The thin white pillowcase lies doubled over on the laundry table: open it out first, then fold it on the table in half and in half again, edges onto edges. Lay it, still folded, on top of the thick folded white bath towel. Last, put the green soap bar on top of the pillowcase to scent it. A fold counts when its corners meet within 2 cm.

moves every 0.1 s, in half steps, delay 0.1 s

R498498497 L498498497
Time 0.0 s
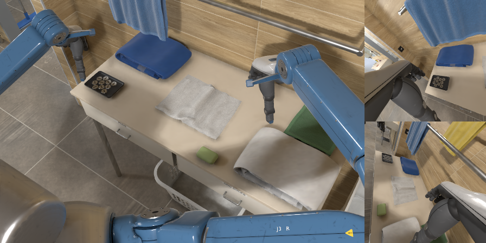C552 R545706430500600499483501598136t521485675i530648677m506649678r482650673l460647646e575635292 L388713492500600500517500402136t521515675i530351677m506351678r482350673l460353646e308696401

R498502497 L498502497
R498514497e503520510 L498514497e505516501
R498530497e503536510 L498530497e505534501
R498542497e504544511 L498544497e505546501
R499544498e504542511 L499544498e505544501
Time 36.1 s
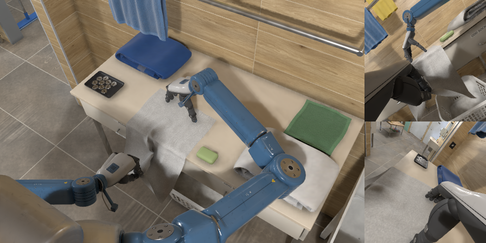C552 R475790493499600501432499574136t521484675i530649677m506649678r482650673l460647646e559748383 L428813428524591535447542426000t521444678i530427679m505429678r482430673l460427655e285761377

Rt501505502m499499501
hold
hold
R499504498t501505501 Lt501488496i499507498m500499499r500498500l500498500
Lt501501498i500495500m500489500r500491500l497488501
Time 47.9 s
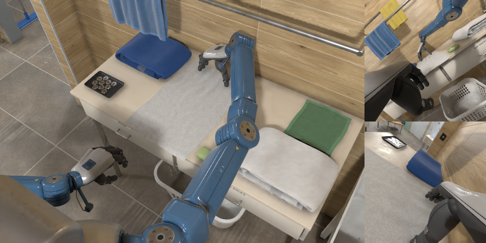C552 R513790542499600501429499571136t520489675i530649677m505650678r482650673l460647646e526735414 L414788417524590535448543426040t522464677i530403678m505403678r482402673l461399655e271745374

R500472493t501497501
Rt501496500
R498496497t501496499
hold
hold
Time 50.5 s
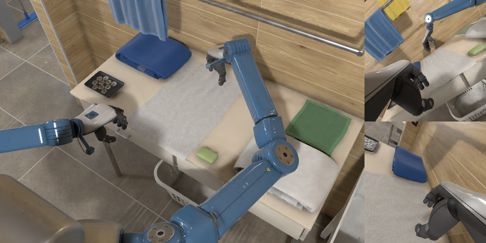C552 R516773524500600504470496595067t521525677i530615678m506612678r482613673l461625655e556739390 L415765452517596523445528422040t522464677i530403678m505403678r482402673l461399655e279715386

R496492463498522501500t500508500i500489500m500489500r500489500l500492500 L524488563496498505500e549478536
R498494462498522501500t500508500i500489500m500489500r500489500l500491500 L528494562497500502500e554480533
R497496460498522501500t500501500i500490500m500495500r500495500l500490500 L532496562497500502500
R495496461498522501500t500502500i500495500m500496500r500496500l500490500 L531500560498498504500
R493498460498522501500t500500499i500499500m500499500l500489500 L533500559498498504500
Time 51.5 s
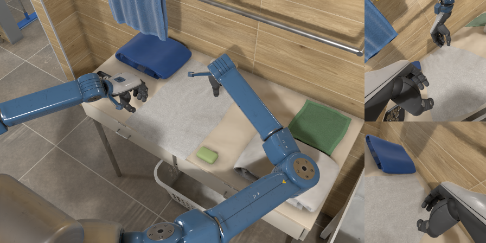C552 R514773504500600504515497599038t521537676i529596678m506597678r482598673l461604655e567738377 L433765486509599511443514419040t522464677i530403678m505403678r482402673l461399655e311708402

R494498459497522499500t500499500i500501500m500501500 L538508556499498503500e579510523
R494496459498522501500m500501500 L541508553499500503500e582514521
R494498459498522501500 L539510554498500504500e590512518
R495500461497522499500 L542514554498498504500
R494500462497522499500 L543512553499498503500
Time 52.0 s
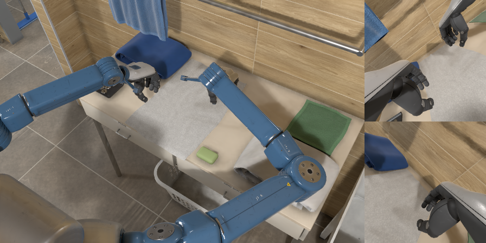C552 R513773493500600504536496593040t521536676i530597678m506597678r482598673l461601655e570736373 L445768502505600506443508418040t522464677i530403678m505403678r482402673l461399655e334709407

R494498462496522500500 L544512551499500503500
R494498462496522500500 L541512550499500503500
R496498465497520499500 L539512546500498504500
R496498470496516498500 L534512541502498503500
R496498477497512499500 L526508529502498503500
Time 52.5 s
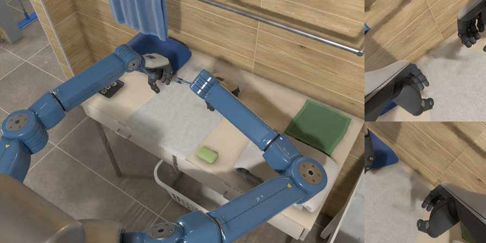C552 R513774484501600503554497584040t521536676i529597678m506597678r482598673l461601655e570737373 L456771516503600501442502418040t522464677i530403678m505403678r482402673l461399655e363713407

R494498482497510499500 L517506520
R496498489 L508504509503500501500
hold
hold
hold
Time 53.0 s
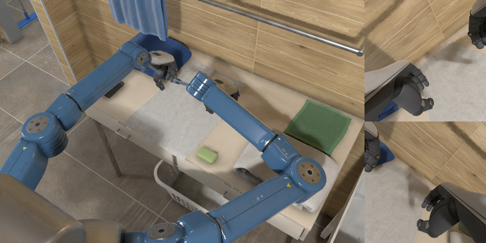C552 R512774482501600502558497581040t521536676i529597678m506597678r482598673l461601655e570737373 L459772519502600501442502418040t522464677i530403678m505403678r482402673l461399655e373713405

hold
R500496496
R498508497 L498508497
R495530499 L500528500
R493548500 L502546503501500502500
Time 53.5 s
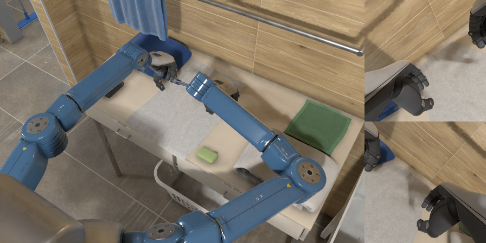C552 R512777482501600502558498582040t521536676i529597678m506597678r482598673l461601655e570738373 L459775520502600501442502418040t522464677i530403678m505403678r482402673l461399655e375715405

R495556499 L502556503
R495550496500500500500 L502548499e547522486
R496538498e496510500 L494544494e530520487
R497524502 L489532497499498498500l500495500e524520490
R498504501 L491510493r499499501l500496500
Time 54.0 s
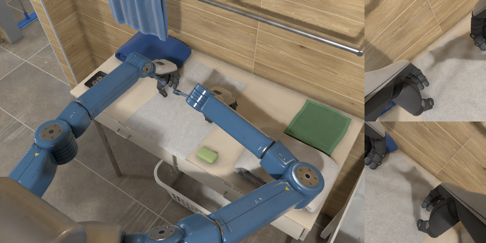C552 R511789482501600502558498582040t521536676i529597678m506597678r482598673l461601655e569741372 L460787522501600503443503418040t522464677i530403678m505403678r483402672l461401655e381719403

hold
L494496490l500498500
Lr499500500
Rt500499501 L495496491500500500500
Ll500499500
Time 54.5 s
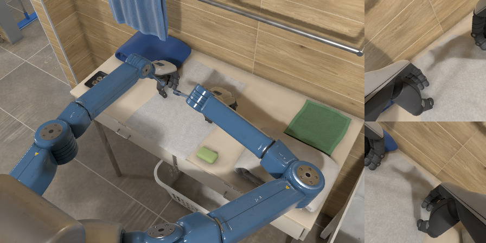C552 R511789482501600502558498582040t521536676i529597678m506597678r482598673l461601655e570741372 L460788522501600503443503418040t522464677i530403678m505403678r482402673l461398655e381720403

R498498501 Lr500500499
hold
Ll499500500
Lt499501500
Ll500501500
hold
R498500497 L496500489
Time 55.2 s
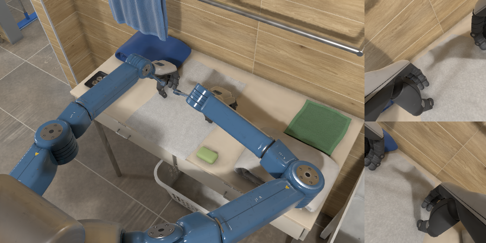C552 R511789482501600502558498582040t521535677i529597678m506597678r482598673l461601655e569741372 L460788522501600503443503418041t521464677i530403678m505403678r482403672l461399655e381720403

R498502497 L496502489r500498501
R499504498 L495504491r500499501
hold
Rt501500499 Lr500501500
Lt501502501
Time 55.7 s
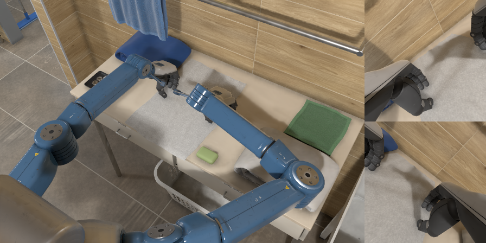C552 R511789482501600502558498582040t521536677i529597678m506597678r482598673l461601655e569741372 L460788521501600502443502418039t521463676i530403678m505403678r482401673l461399655e382720403

hold
hold
Rt501501500r500497500l500497500
Rt501505500i500498500m500498500r500495500l500494500 Lt500503500
Rt501508499i500496499m500498499r500495500
Rt501508499 Lt501504500
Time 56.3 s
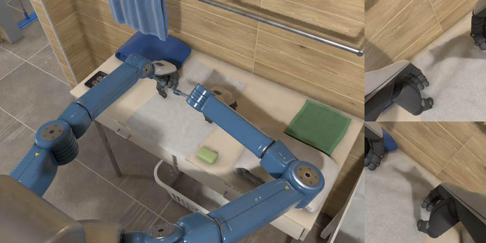C552 R511790482501600501558498582036t521538676i529595677m506596678r482594673l461596655e569741372 L460788521501600502443502418039t521463676i530403678m505403678r482402673l461399655e382720403

R499502498m500498500r500498500l500498500 Lt501504501
Rt500500501
Rt500498501i500501501m500500501r500498500
Rt500497501m500499500r500498500l500498500 L497502490t500504501
R499502498500500500500i500500501r500498500 L496504489500500500500
R499504498498500501500r500498500 Lt501505501
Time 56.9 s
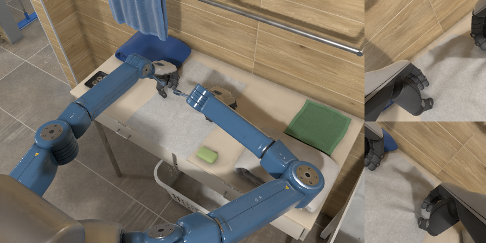C552 R511790482501600502558498582031t522542676i529594678m506594678r482590673l461593655e569741372 L460788521501600502443502418039t521463676i530403678m505403678r482402673l461399655e381720403

Rl500499500 Lt500505501
hold
Lt500505501
Lt500506501
Rt500497501
L494502490500500500500
Rl500499500 L492504486
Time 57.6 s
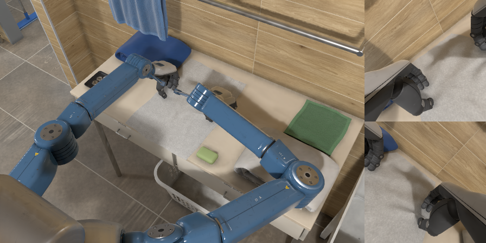C552 R511790482500600501558499582031t522542676i529593678m506594677r483589673l461592655e569741372 L459788521500600501443501418041t521465677i530403678m505403678r482402673l461399655e381720403

Rr500499500 L492504486500500500500
Rm500499500 L493504488498502501500
hold
L497504490t500504501
Lt500503501i500499500
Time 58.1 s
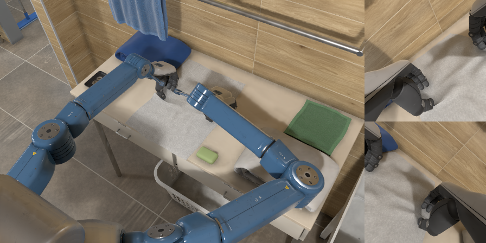C552 R511790482500600501558499582030t522542676i529593678m506593677r483588673l460591655e569741372 L459788520500600501443500418041t522466677i530403678m505403678r482402673l461399655e379720404

Rt500498500
Rt500499500i500499500m500499500 Lt500499500i500502500m500502500r500503500l500502500
Rt500503500i500497500m500498500 L498502492500500500500t500495500i500505500m500505500r500506500l500505500
Rt500508499i500495499m500497500 Lt500494500i500505500l500505500
Rt501510498i500494499l500499500 L498504492t500494500i500506500m500505500r500506500l500505500
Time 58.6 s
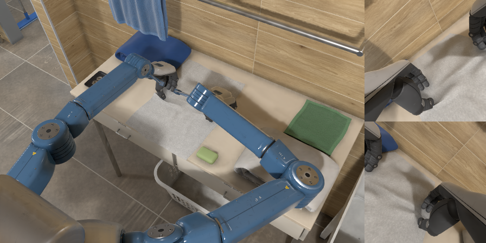C552 R511790482500600501558499582026t521543676i529591678m506591677r483588673l460591655e569741372 L458788520500600500443500418034t522462677i530407678m505407678r482407673l461403655e379720403

R501504497499500498500t501510498i500494499m500497500r500498500l500498500 Lt500494500i500506500m500505500r500506500l500505500
Rm500497499l500497500 L498504492500500500500t500494499i500506500m500505500r500506500l500505500
R499502498498500501500t500504499i500497499r500497500 Lt500493499i500506500m500505500r500506500l500506500
Ri500497500m500497500r500497500l501498500 Lt500494500i500506500m500505500r500506500l500506500
R499504498t500502500i500498500 L498502492i500506500m500505500r500506500l501506500
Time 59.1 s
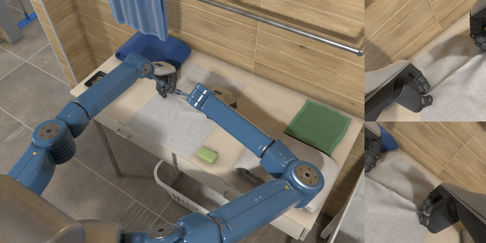C552 R511790482500600500557500582010t522554674i529584676m506587676r483585673l461588655e569741372 L459788520500600500443500418017t522453677i530416678m505414678r482416673l460411655e380720403

Rl500499500 Lt499496500i500506500m500505500r500506500l501506500
Rt500502500i500499500m500499500r500499500l500498500 L497504490t499494500i500506500m500505500r500506500l500506500
Rt500503500i500498500m500499500r500498500l500497500 Lt500494500i500506500m500505500r500506499l500505500
Rm500498500 Lt500494500i500506500m500505500r500506499l500505500
Ri500498500r500498500 Lt500492499i500507499m500505500r500506500l500506500
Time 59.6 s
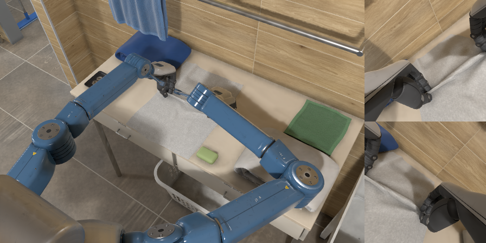C552 R511790482500600500557500582004t523557674i529581676m506584676r483582673l461585655e569741372 L458788519500600500443500418005t522449678i530423679m505422678r482426672l461420655e380720403

Rt500502499i500498500m500498500r500498500l500498500 Lt500491499i500507499m500505500l500506500
Rt500502499r500498500 Lt500496499i500503499m500505500l500505500
Ri500499500m500499500 Lt500496499i499502499m500502500
Ri500499500 Lt500491497i499506498m501501499
Lt501486496i499509498m501502499
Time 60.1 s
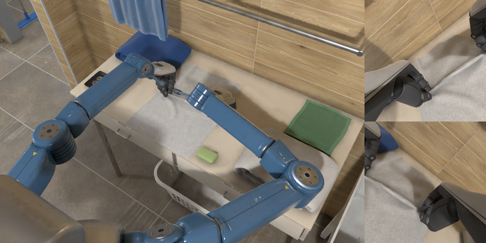C552 R511790482500600500557500582000t523559673i529578676m506581676r483580673l461583655e569741372 L458788519500600499443499418000t521446678i530426679m505428678r482430673l461427655e380720403

Rt500501500r500499500l500499500 Lt501483495i499511497m500503499
Rm500499500 Lm500502499
Lm500502499
Rt500501500i500499500 Lt501483495
hold
Rt500505498i500497499m500499500r500499500l500499500 Lt502480493i499513495m500503498
R500502496t500508498i500496499m500498500 L499502494t502477492i498514495m500504498
R500500496m500498500 L499500494
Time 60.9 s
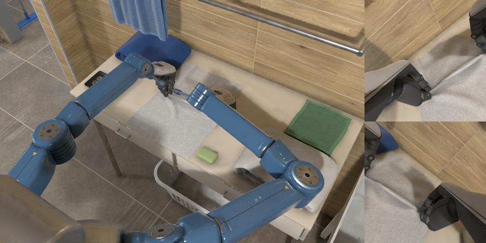C552 R511790482500600500557500582000t523561673i529577676m506580676r483578673l461581655e569741372 L458788519500600499443499418000t521444677i531426679m506429677r482430673l461427655e380720403

R499498498 L499498494
R499498498t501506498i500495499m500498500r500498500l500498500 L496498493501500502500i499515495
R499496498t501507498m500498500 L496496493
R501494497m500498500 L497492490
R498488497i499494498m500498500r500499500l500499500 L497486490
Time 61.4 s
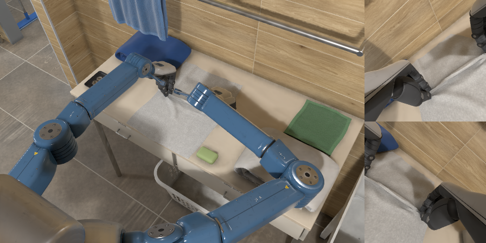C552 R511790482500600500557500582000t522562673i530577677m506577676r483576673l461579655e569741372 L459788520499600499443499418000t521444677i530426679m505429677r482430673l461427655e380719403

R497480495t501508497i499493498r500498500l500499500 L494478490
R497470495m500498500l500498500 L495470487
R496464493 L493466488
R495458491t502508497i500492497 L493460488
R494462494t500492504i500500501m500501502r500498500l500497500 L493460488
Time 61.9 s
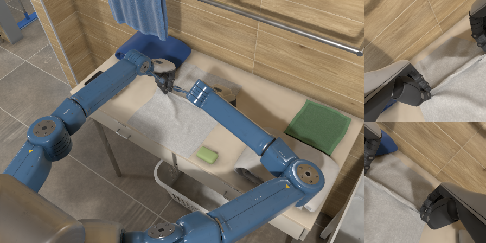C552 R510783481500600500558500582000t522563673i529577677m506575676r483574673l460577655e569739373 L458782519499600500443499418000t521444677i531426679m505429677r482430673l461427655e375716405

R497478495t500495504i500498501m500498502r500496500l500496500
Rt500497503i500497501m500498501r499500500l501500500
Rt500501499i500498499m500499499r500501500
Rt501511497i500494498m500497499 L499496494
Rt502517494i499490496m500496498r500501500
